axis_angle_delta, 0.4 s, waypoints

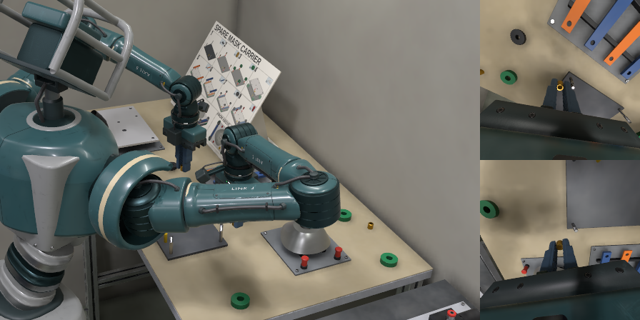R 345 -210 88, 1 -1 -100, 23 97 -1, 12. L 434 43 86, 0 1 -100, -5 -100 -1, 12. Base. Camera -671 -1014 1002, 68 54 -50, 65 -76 6

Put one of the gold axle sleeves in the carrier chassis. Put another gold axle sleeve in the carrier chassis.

right position: 0.4 3.7 0.7; rotation: 0.86 -0.09 -0.50 0.6; gripper: 0.0
left position: -0.3 -2.8 0.6; rotation: -0.01 0.07 -1.00 0.5; gripper: 0.0
base: 0.0 0.0 0.0
